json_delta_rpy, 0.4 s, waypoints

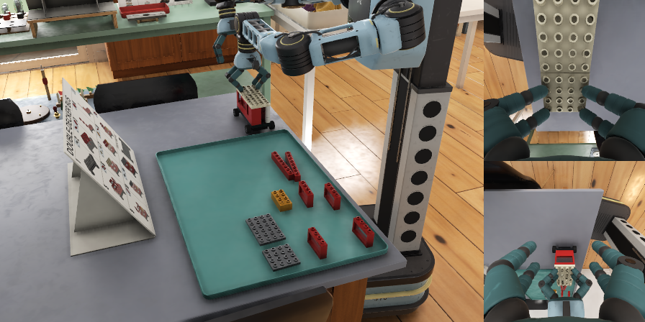R 470 -241 919, -8 34 -94, -97 -22 0, 80, tips 19 -48 131, 19 48 131, -19 48 131, -19 -48 131. L 436 -96 857, 1 0 -100, 98 21 1, 41, tips 19 29 113, 19 -28 113, -19 -28 113, -19 29 113. Base. Camera 574 1417 1510, -6 -85 -52, -100 9 -3

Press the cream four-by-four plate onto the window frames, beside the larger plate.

{"right": {"position": {"x": 0.8, "y": 0.0, "z": -0.4}, "rotation": {"roll": -0.1, "pitch": 0.1, "yaw": 0.0}, "thumb": {"thumb_x": 0.0, "thumb_y": -0.4, "thumb_z": 0.0}, "index": {"index_x": 0.0, "index_y": 0.2, "index_z": 0.2}, "middle": {"middle_x": 0.0, "middle_y": 0.1, "middle_z": -0.2}, "ring": {"ring_x": 0.0, "ring_y": 0.4, "ring_z": -0.2}}, "left": {"position": {"x": 0.0, "y": 0.0, "z": -10.0}, "rotation": {"roll": 0.0, "pitch": 0.6, "yaw": 0.4}, "grip": 0.24, "thumb": {"thumb_x": 0.0, "thumb_y": -4.3, "thumb_z": -0.8}, "index": {"index_x": 0.0, "index_y": 7.3, "index_z": -2.4}, "middle": {"middle_x": 0.0, "middle_y": 7.4, "middle_z": -2.4}, "ring": {"ring_x": 0.0, "ring_y": -8.0, "ring_z": -2.6}}, "base": {"forward": -0.1, "left": 0.1, "turn_left": 0.0}}
